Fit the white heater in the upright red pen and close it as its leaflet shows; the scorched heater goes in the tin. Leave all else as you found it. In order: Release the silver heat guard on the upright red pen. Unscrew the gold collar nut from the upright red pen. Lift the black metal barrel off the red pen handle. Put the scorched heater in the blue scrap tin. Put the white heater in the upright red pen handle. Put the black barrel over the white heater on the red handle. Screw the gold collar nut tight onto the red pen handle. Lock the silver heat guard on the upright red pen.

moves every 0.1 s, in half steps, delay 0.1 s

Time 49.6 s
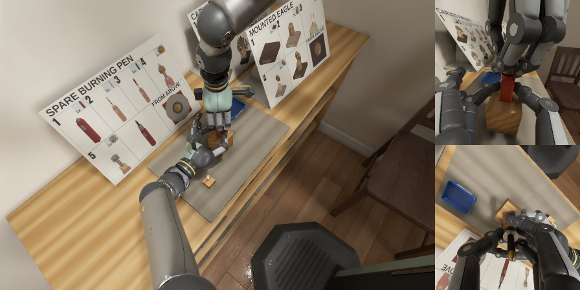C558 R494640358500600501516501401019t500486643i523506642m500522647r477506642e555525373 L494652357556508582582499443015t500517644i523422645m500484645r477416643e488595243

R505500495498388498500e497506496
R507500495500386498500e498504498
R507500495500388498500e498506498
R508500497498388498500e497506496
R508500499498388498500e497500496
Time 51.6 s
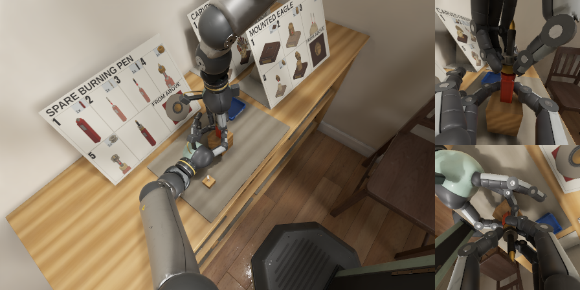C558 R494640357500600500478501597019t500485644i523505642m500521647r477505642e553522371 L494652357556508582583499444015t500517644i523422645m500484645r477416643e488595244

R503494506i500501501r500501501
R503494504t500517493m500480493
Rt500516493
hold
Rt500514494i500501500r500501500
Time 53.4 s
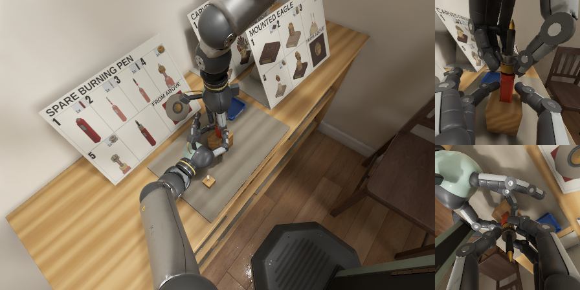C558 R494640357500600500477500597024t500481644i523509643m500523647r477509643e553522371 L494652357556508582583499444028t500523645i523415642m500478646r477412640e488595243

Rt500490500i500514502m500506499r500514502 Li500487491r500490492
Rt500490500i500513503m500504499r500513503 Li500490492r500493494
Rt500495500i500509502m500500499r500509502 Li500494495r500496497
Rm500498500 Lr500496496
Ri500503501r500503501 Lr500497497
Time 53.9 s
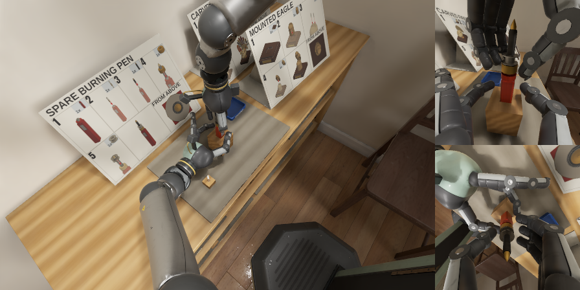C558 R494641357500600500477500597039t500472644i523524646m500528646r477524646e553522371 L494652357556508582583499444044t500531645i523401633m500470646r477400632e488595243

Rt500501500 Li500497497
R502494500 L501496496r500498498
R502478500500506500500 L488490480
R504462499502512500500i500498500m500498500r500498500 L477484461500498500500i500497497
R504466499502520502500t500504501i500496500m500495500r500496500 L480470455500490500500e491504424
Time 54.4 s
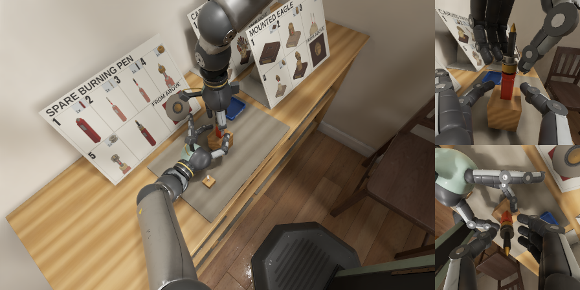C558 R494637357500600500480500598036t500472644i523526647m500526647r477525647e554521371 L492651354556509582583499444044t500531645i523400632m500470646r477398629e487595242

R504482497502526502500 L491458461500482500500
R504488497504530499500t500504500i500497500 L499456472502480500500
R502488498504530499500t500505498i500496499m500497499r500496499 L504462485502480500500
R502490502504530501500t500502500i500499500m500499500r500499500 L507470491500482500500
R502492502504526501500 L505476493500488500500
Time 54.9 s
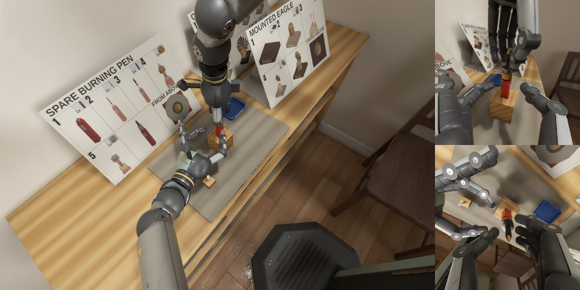C558 R494633357501600503506497600026t500477644i523521646m500521646r477521646e555519372 L490641346542509590591500458044t500532645i523400631m500470646r477398629e489598219

R502494500502522500500 L503486495500494500500
R502494500502520500500
R504494499502516500500
R504496499500512500500
R504496499
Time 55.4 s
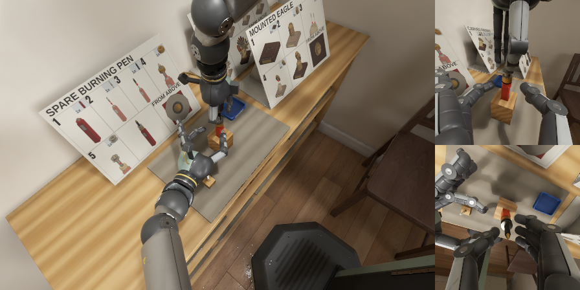C558 R494631357502600505525495597026t500477645i523521647m500521647r477521647e554519371 L490639346538509592592499462044t500532645i523400631m500470646r477398629e492599214

hold
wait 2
Rt500504500i500496500m500496500r500496500
R504500499t500505500i500495500m500495500r500495500
Rt500505500i500495500m500495500r500495500
Rt500506498i500497499m500497499r500497499
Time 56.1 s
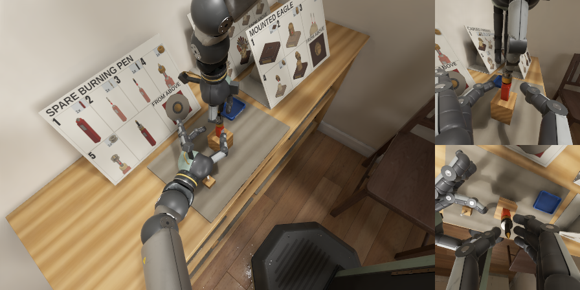C558 R494631357502600504526495596020t500480645i523518647m500518647r477518647e554519372 L490639346538509592592499462044t500532645i523400631m500470646r477398629e492599214

Rt500502500i500499500m500499500r500499500
Rt500505498i500498499m500498499r500498499
Rt500509497i500495499m500495499r500495499
Rt500502500i500498500m500498500r500498500
Rt500502502i500497501m500497501r500497501
Rt500496502i500497501m500502501r500497501
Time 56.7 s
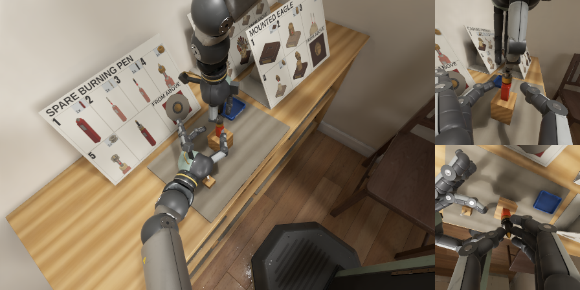C558 R494631357502600504526495596008t500488643i523513646m500513646r477513646e554519372 L490639346538509592592499462044t500532645i523400631m500470646r477398629e492599214

Rt500499500i500501500m500499500r500501500
Rt500510496i500495498m500494498r500495498
Rt500518492i500492496m500489496r500492496
Rt500520490i500489496m500488495r500489496
R504496501t500516492i500492497m500487495r500492497
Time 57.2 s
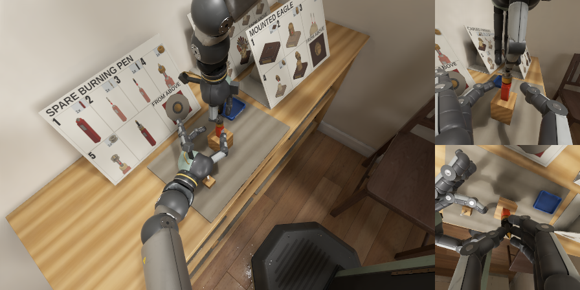C558 R494631357502600504526495596005t500490643i523509645m500513647r477509645e554519372 L490639346538509592592499462044t500532645i523400631m500470646r477398629e492599214

R504492499t500513493m500485494
R504486501t500511495i500499500m500484494r500499500
R504482501t500510496
R502476500t500509496i500501501m500485495r500501501
R502474500t500509496i500501501r500501501
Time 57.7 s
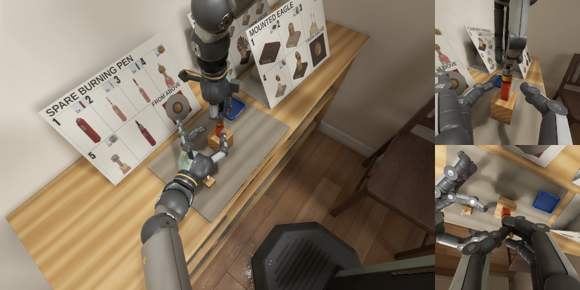C558 R494629357502600504526495596004t500492643i523502643m500514647r477502643e555518372 L490639346538509592592499462044t500532645i523400631m500470646r477398629e492599214

R504474499t500507497i500502501m500488496r500502501
R504474499t500506498i500502501m500489496r500502501
R502474502t500504498i500503501r500503501
R502474502t500504499m500490497
R504478499t500503499i500502501m500491497r500502501
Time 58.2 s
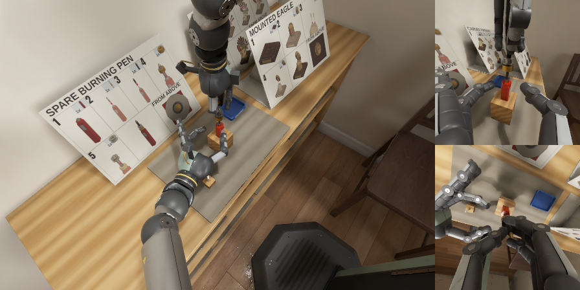C558 R494623357502600504526495596005t500492644i523504644m500514647r477504644e556514372 L490639346538509592592499462044t500532645i523400631m500470646r477398629e492599214

R504480499t500503499i500502501m500490496r500502501
R504484499m500491497
Rt500503499
Rt500502499m500492498
Ri500501501r500501501
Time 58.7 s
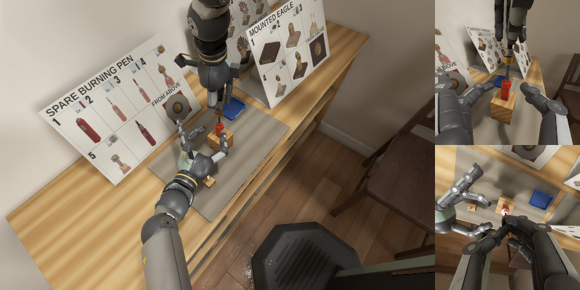C558 R494618357502600504526495596006t500490644i523506645m500514647r477506645e557511372 L490639346538509592592499462044t500532645i523400631m500470646r477398629e492599214

Rm500493498
Rt500502499
Ri500501500r500501500
Rt500502500m500495498
Ri500501500r500501500
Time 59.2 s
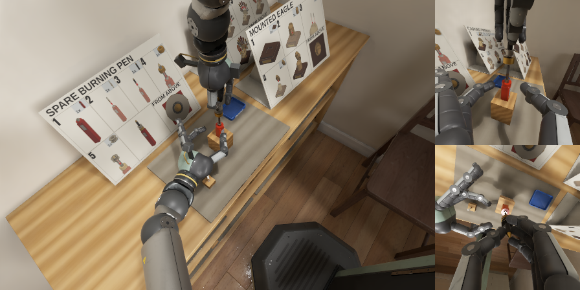C558 R494619357502600504526495596006t500489645i523507646m500513648r477507646e557511372 L490639346538509592592499462044t500532645i523400631m500470646r477398629e492599214

R511496502502506502500
R526496508502518502500
R540496511500526500500
R549496512498530500500t500502499i500501501m500496499r500501501
R553496513500532500500 L505494503496496503500t500497500i500498498m500502500
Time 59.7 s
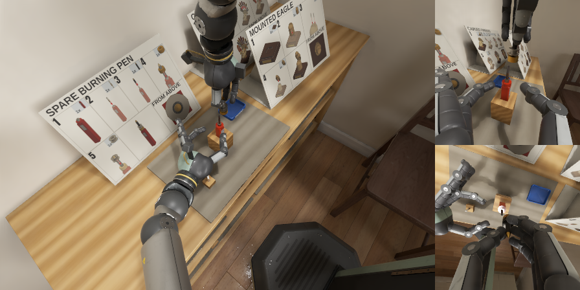C558 R498618358502600505537495593007t500488646i523508646m500513647r477508646e560511376 L490639346538509592592499462044t500532645i523400631m500470646r477398629e492599214

R553498513500534500500t500501499 L507488507487492506500t500496500m500504500
R551500512500534500500m500496498 L511484506479490508500t500496500
R549502512500534500500 L512480508473486511500t500496500m500504500
R549506512500534500500m500497499 L512478510473486511500t500496500m500504500
R549510512500534500500 L512476512473486511500t500496500
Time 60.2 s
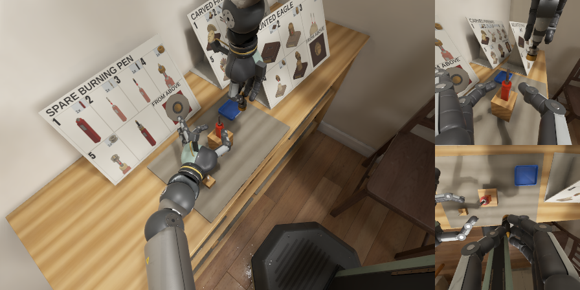C558 R512618362503600504564495576007t500487645i523509647m500512647r477509647e570512385 L492636347530524592595500469037t500528645i523400632m500473646r477398629e492598210

R547512512500532500500t500503499m500497499 L512480510475486510500t500498500
R547514512500532500500 L510480509477488510500t500491498i500499499m500513497r500503503
R546518510500534500500 L509484507481492507500t500499501i500497497m500501501r500499500
R544522511500534500500 L509488505485494507500t500494499i500498498m500508498r500502502
R542522511502532500500t500502499 L507490503490494504500t500503501i500496496m500495502r500499499
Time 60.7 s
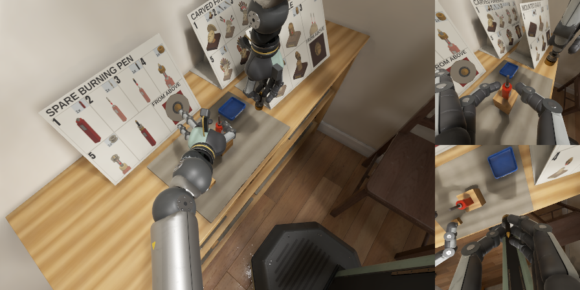C558 R524622366504600502585495552007t500488645i523509647m500513647r477509647e580516393 L494632350517546587598503480021t500521644i523401633m500482645r477398630e489596211

R540520509502532500500
R540520507500530500500 Li500496496r500497497
R534518506500524500500
R527514506500520500500
R523512504500518500500m500496498 Lr500496497
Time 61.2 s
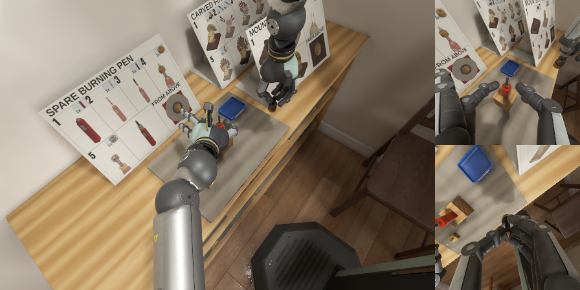C558 R534628368505600501596495526007t500488645i523509647m500513647r477509647e588521398 L494631350514549586598503482028t500524645i523402633m500478647r477400631e489596213

R517508503500512500500t500503499
Li500496496r500497497
Lr500499499
R502498498i500499499r500499499
hold
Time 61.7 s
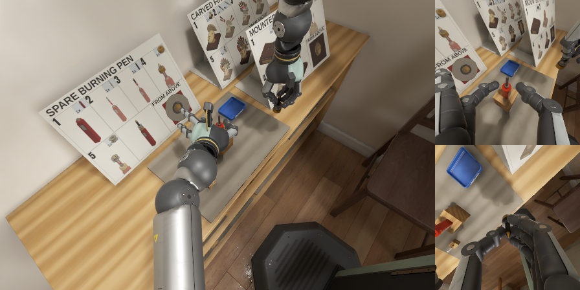C558 R538631370505600500598495517007t500488645i523509647m500513647r477509647e590523399 L494631350514549586598503482029t500524645i523402633m500477647r477397629e489596213

Rm500495499 Li500496496
Rt500504499
R500498498t500505498i500499500m500494498r500499500
hold
Rm500495498 Li500496496
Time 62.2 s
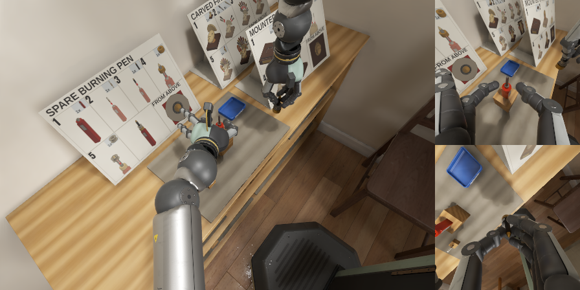C558 R537631369505600500598495517006t500489645i523508646m500513648r477508646e590522399 L494631350514549586598503482029t500524645i523402633m500477647r477397629e489596213

Rt500504499
Rt500503499i500501500r500501500
Rt500502499 L502500502t500499500i500495496m500502500
Rm500496498 L502508514t500498500e495500519
Rt500501499 L504516524t500497499i500496497m500506498r500503502
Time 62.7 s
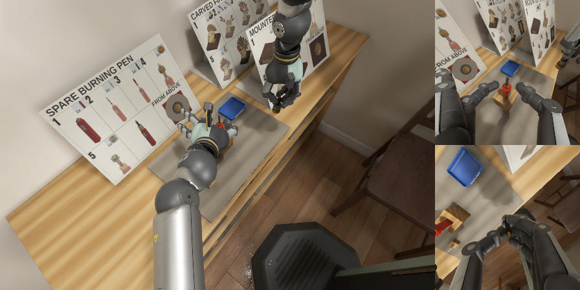C558 R537631369505600500598495517006t500489645i523508646m500513648r477508646e590523399 L494631351514549586598503482028t500524645i523402633m500478647r477397629e489596213

Rt500502499m500495498 L504516526t500499500i500497497m500502500r500501500
Rt500504498m500494498 L506514521t500496500m500504500
Rt500507498i500498500r500498500 L504506511m500503501r500498499
Rm500493498 Lt500496500
Rt500507497i500498499r500498499 L502498498t500499500m500502499
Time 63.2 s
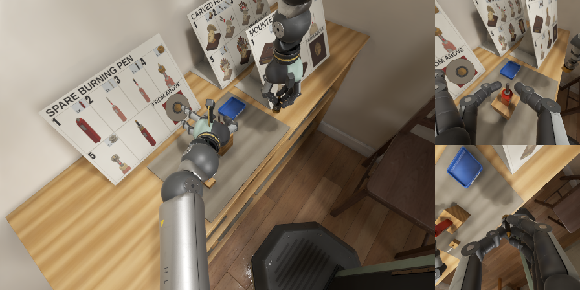C558 R537631369505600500598495517006t500489645i523508646m500512647r477508646e590523399 L495635357514549586598503482020t500520645i523398629m500482647r477398629e490598219

Rt500505498m500493498 Lt500496499i500504503m500507498r500504504
Rt500503499i500501500m500494498r500501500 Lt500498500i500499500m500503500r500501501
Rt500502500 Lt500496501m500503501
Rt500501500m500494498 Lt500497501m500503501
Ri500502501 Lt500496500m500504500r500499499
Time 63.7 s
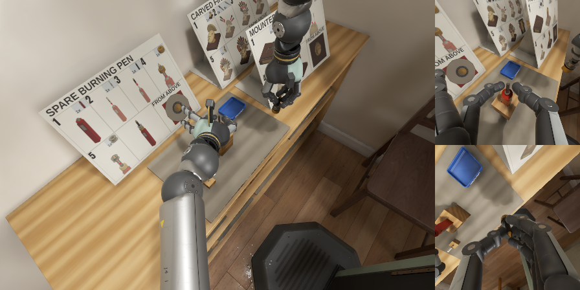C558 R537631369505600500598495517006t500490645i523507645m500513648r477507645e590522399 L495635356514549586598503482012t500517645i523398629m500487646r477398630e490598219

Rt500501499m500495498r500501501 Lt500495500m500505500
Lt500495500m500505500
Lt500495500m500505500
Rr500501500 Lt500499499m500503498
Rm500496499 Lt500496498i500504504m500508496r500501501
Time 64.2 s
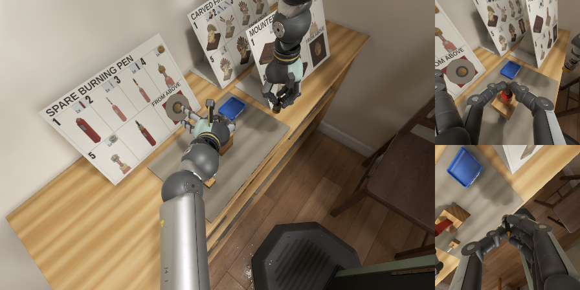C558 R537631369505600500598495517007t500488645i523508646m500513647r477508646e590522399 L495635356514549586598503482003t500512645i523397629m500491647r477399630e490598219

Li500506505r500504503
Rt500503499m500495498 L502496498t500494498i500506505m500508497r500506505
Rr500499500 L502492498i500506505r500506505
L502486500i500506505r500506505
L502482500i500507505r500504503
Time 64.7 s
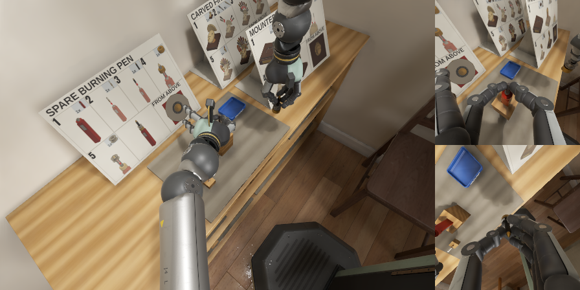C558 R537631369505600500598495517007t500488645i523508646m500512647r477509646e590523399 L495634356514549586598503482001t500512645i523403634m500492647r477404635e489598218

Rt500504499 L502480498i500504503
L502480498
Rt500503499 L500478498i500502501r500501500
Rm500496499 L500482500i500501501r500501501
Rt500502499r500501500 L502490500r500502501
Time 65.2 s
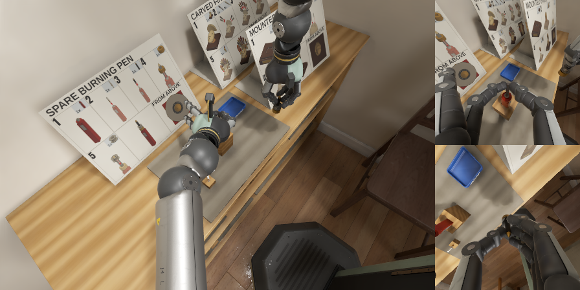C558 R537631369505600500598495517006t500489645i523508646m500512647r477508646e590523399 L495630356514549586598503482001t500511645i523409638m500492647r477408638e488596218

Li500501501r500503502
Li500499499r500501501
Lr500502501
Rt500501499
Lr500499499
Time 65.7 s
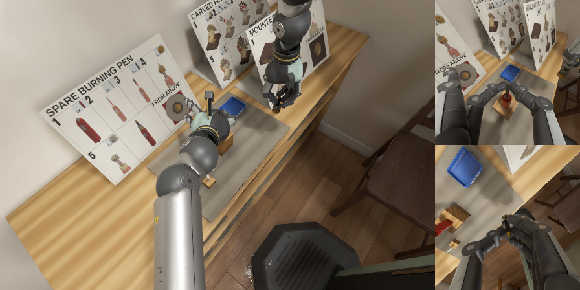C558 R537631369505600500598495517007t500488645i523508646m500513648r477509646e590523399 L495628356514549586598503482001t500511645i523411640m500492647r477410639e488596219

Lr500501500
Rt500504499m500495498r500499500 Lr500502501
Rt500505499i500499500 L502498498
Rt500506498m500494498r500498499 Lr500503502
Rm500495498
Rt500504499r500499500
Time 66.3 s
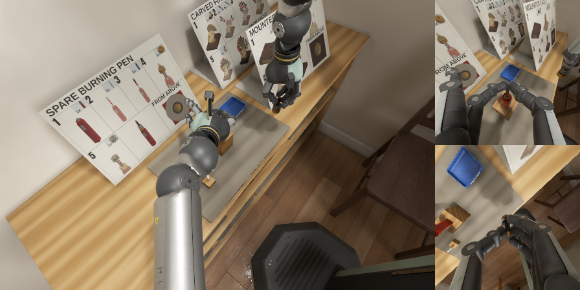C558 R537631369505600500598495517006t500489645i523508646m500512648r477508646e590523399 L495628356514549586598503482001t500511645i523412641m500492647r477414641e488596219

Rt500502499m500495498r500501500
Ri500501500m500496498 L502498502498502502500
L504496526491506506500
Rt500502499 L509494555485510507500
L515494577479514510500
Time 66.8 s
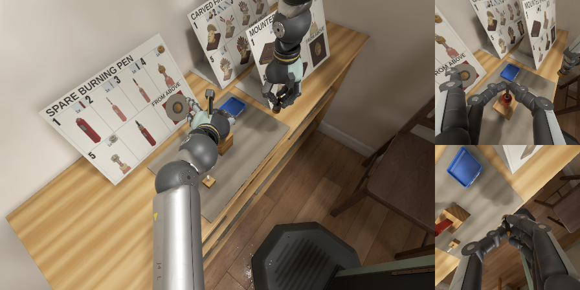C558 R537630369505600501598495517007t500488645i523508646m500513647r477508646e590523399 L495629358515552584598505480001t500511645i523412641m500492647r477415642e487596222

Rt500503499m500495498 L516498584476516512500
Rt500504498i500499499m500494498r500499500 L518504584474516513500
L521518576474516513500
Rt500505498i500499500 L522536567474516513500
L522550559474516513500
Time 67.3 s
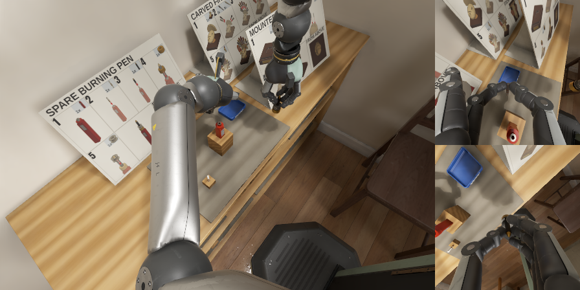C558 R537631370506600500598494517006t500489645i523508646m500512647r477508646e590522399 L499631380519571568593508465001t500511645i523412641m500492647r477415642e484587256

Rt500505498i500499500m500493498r500499500 L520560547478514512500
L519562539480512512500
Rt500504499m500494498 L518560532481510509500
L515552526485508509500
Rt500503499i500501500r500501500 L509542519489508508500
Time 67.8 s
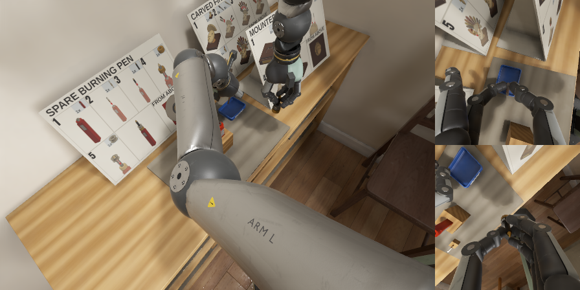C558 R537631370505600500598495517006t500489645i523507646m500513648r477507646e590522399 L504647394520585549587508451001t500511645i523412641m500492647r477415642e495576284

Rt500502499m500495498 L509530515491506506500
L505516505
Ri500501501r500501501 L502502498498500502500
hold
Rm500495498 L501496494
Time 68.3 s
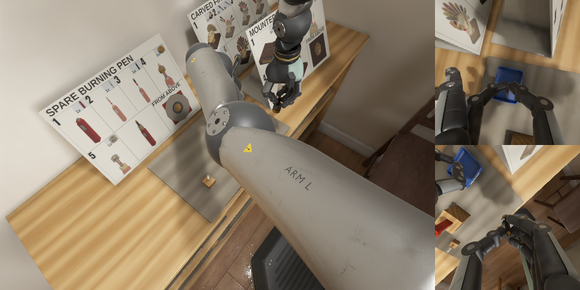C558 R538631370505600500598495517006t500488645i523508646m500512647r477508646e590522399 L506655398518589542584508447001t500511645i523412641m500492647r477415642e506570297

hold
hold
Rt500502500m500496499
hold
Rr500501500 L503496493
